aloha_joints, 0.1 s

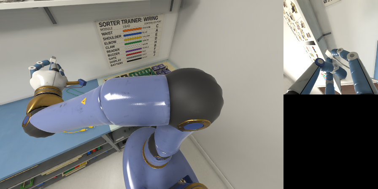R joints -49 -4 14 119 -105 68 -13, 454 287 447, 100 -1 7, 6 74 -67, 22, tips 0 28 101, 13 2 144, -14 3 145. Torso joints 454. Base. Camera 9 117 654, 57 -28 -77, -44 -90 0
[-0.861, -0.067, 0.238, 2.075, -1.837, 1.186, -0.222, 0.15, 0.000, 0.028, 0.101, 0.013, 0.002, 0.144, -0.014, 0.003, 0.145, 0.454, 0.000, 0.000, 0.000]

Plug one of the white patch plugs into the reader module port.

[-0.842, -0.045, 0.222, 2.104, -1.815, 1.208, -0.031, 0.05, 0.000, 0.028, 0.101, 0.000, 0.001, 0.139, 0.000, 0.002, 0.139, 0.454, 0.000, 0.000, 0.000]
